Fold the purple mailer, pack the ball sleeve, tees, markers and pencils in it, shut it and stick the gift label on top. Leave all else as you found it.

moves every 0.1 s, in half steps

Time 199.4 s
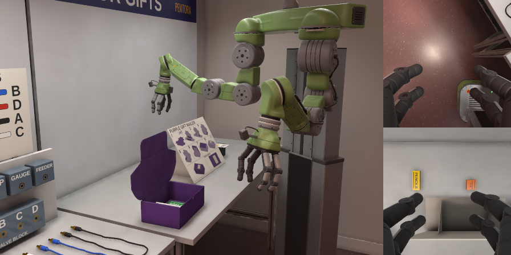C511 R458577740486599507541499591066t518459647i518541647m482541647r482459647e525543693 L542589495477597487452501588070t519543647i518458647m482457647r482543647e596559561

R538526618491498483500
R535532608492498483500e477452570 Le500502500
R531544593496498486500
R520572558498500491500
R510602524
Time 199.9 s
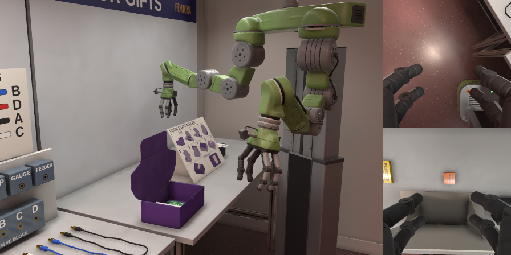C511 R466589765500600499540501592066t518459647i518541647m482541647r482459647e519535711 L542589495477597487452501588070t519543647i518458647m482457647r482543647e596559561

R503618503
R502622499
R501618496
R501612498
R499602498
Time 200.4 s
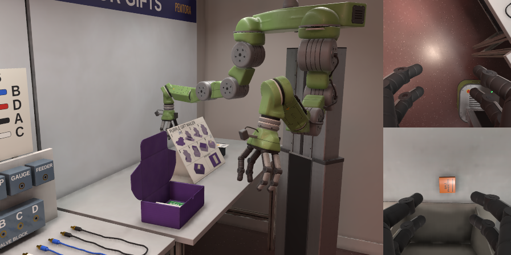C511 R467620766501600499540501592066t518459647i518541647m482541647r482459647e519549711 L542589495477597487452501588070t519543647i518458647m482457647r482543647e596559561

R499594498e496536501
R499584496
R499570496
R499538498
hold
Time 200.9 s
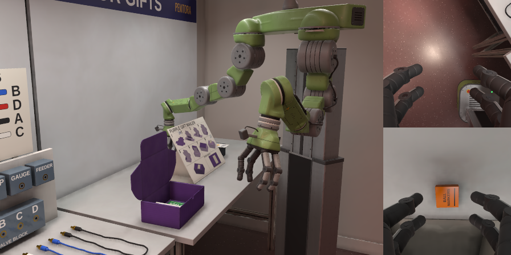C511 R467639766501600499540500592066t518459647i518541647m482541647r482459647e517554713 L542589495477597487452501588070t519543647i518458647m482457647r482543647e595560561

hold
hold
hold
hold
R503498497
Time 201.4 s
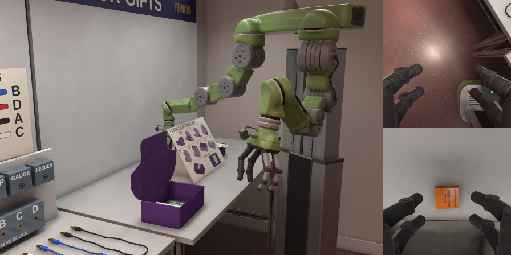C511 R466640766500600500540500592066t518459647i518541647m482541647r482459647e517555712 L542589495477597487452501588070t519543647i518458647m482457647r482543647e595560561

hold
R503498497
hold
hold
hold
R507524498
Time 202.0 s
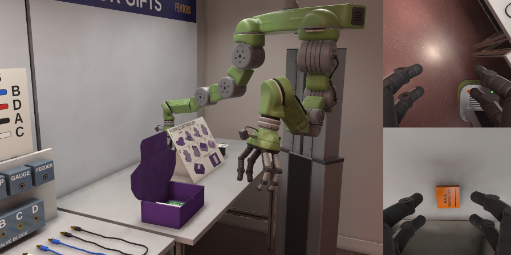C511 R466640766500600500540500592066t518459647i518541647m482541647r482459647e517555712 L542589495477597487452501588070t519543647i518458647m482457647r482543647e595560561

R512550495
R516564494
R513562498
R509550498
R504532499
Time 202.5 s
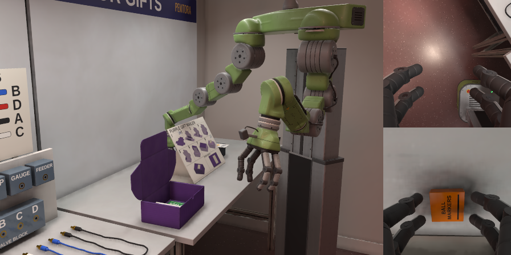C511 R469656765501600500540500592066t518459647i518541647m482541647r482459647e515556715 L542589495477597487452501588070t519543647i518458647m482457647r482543647e595560561

R502514499
R502504499e493486508
Re494488507
hold
hold
Rt500506500i500494500m500494500r500506500
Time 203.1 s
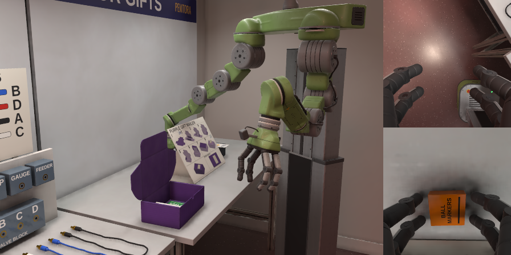C511 R469657765500600500540500592066t518459647i518541647m482541647r482459647e514554717 L542589495477597487452501588070t519543647i518458647m482457647r482543647e595560561

Rt500511500i500489500m500489500r500511500
Rt500512500i500488500m500488500r500512500
Rt500501500i500498500m500498500r500502500
Rt500504499i500493499m500493499r500507499
Rt500509498i500487497m500487497r500513497
Rt500513497i500482495m500482495r500518495
